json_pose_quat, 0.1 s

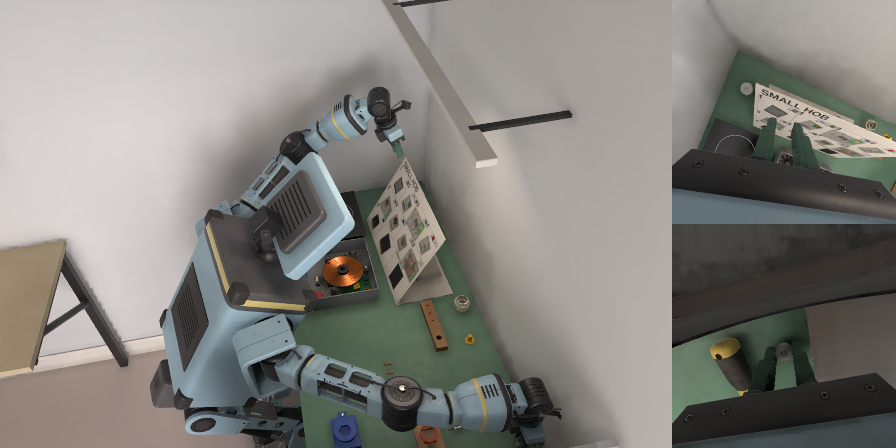R 600 -599 25, 0 -1 -100, -20 -98 1, 22. L 663 270 352, 29 -1 -96, 0 -100 1, 22. Base. Camera 18 -1092 1454, 21 70 -68, 93 -35 -8
{"right": {"position": [0.600, -0.599, 0.025], "rotation": [0.006, 0.995, -0.099, 0.000], "gripper": 0.022}, "left": {"position": [0.663, 0.270, 0.352], "rotation": [0.006, 0.989, 0.001, 0.149], "gripper": 0.022}, "base": [0.000, 0.000, 0.000]}

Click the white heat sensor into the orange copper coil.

{"right": {"position": [0.600, -0.599, 0.042], "rotation": [0.006, 0.995, -0.099, 0.001], "gripper": 0.000}, "left": {"position": [0.663, 0.270, 0.353]}}
